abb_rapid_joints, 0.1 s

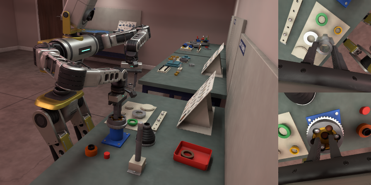R joints 88 37 -101 120 -98 80 84, 349 -105 133, 0 0 -100, 0 -100 0, 21. L joints 108 35 -101 123 -78 81 16, 333 93 232, 0 0 -100, -94 -34 0, 35. Torso joints 412. Base. Camera 745 -1009 632, -29 89 -35, 94 33 7
T_ROB_R: MoveAbsJ [88.1,36.8,-101.1,120.1,-97.6,80.1,84.1], vmax, fine, tool0;
T_ROB_R: g_MoveTo 20.8;
T_ROB_L: MoveAbsJ [107.9,34.9,-101.4,123.4,-78.3,81.3,15.9], vmax, fine, tool0;
T_ROB_L: g_MoveTo 35.4;
Set_torso [412.2];
Set_base [0.0,0.0,0.0];

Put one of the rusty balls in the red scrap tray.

T_ROB_R: MoveAbsJ [87.9,36.5,-101.1,120.0,-97.7,80.0,84.3], vmax, fine, tool0;
T_ROB_L: MoveAbsJ [108.0,34.9,-101.3,123.5,-78.2,81.4,16.0], vmax, fine, tool0;
T_ROB_L: g_MoveTo 25.4;
